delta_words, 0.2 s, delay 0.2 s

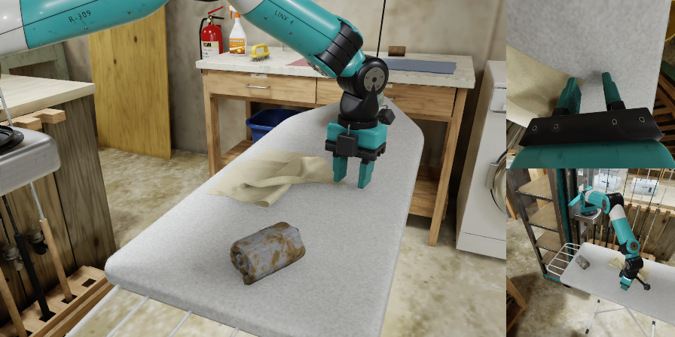R 181 329 688, 0 100 0, 81 0 -59, 38. Camera 1231, -1 41 91, 100 2 0

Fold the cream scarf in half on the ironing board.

R left 10 away 10 ccw 3
